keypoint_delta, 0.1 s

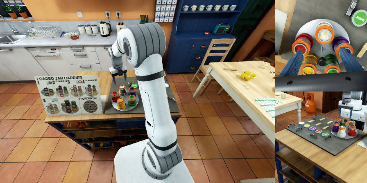R -133 498 576, 0 100 0, 86 0 50, 75. Camera 686, 0 73 68, 100 0 0

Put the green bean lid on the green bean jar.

R533528537503501495496501506
